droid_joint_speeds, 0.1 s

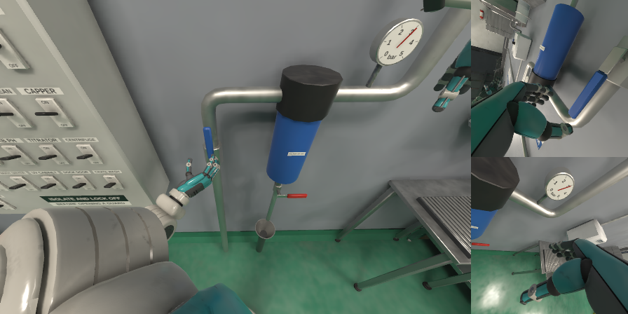R joints 117 5 -77 60 -106 94 -127, 414 13 1292, 0 0 -100, 100 0 0, 63, tips 10 -8 81, 14 69 82, 3 70 83, -8 70 80, -19 69 68. L joints -50 13 29 134 30 12 -99, 227 311 1096, 65 72 23, -74 67 0, 45, tips 10 -4 82, 14 -58 83, 3 -59 83, -8 -60 80, -19 -61 71. Torso joints 491. Camera 83 58 1386, 51 50 -70, 70 -72 0

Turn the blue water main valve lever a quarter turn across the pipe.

[0.00, 0.01, 0.00, 0.01, 0.00, 0.00, 0.01, 0.00, 0.000, 0.000, 0.000, 0.000, 0.000, 0.000, 0.000, 0.000, 0.000, 0.000, 0.000, 0.000, 0.000, 0.000, 0.000, 0.45, 0.28, 0.13, -0.26, 0.09, -0.31, 0.11, 0.48, 0.005, -0.054, -0.008, 0.000, 0.021, -0.003, 0.000, 0.014, -0.005, 0.000, 0.023, -0.001, 0.000, 0.026, 0.003, 0.000]
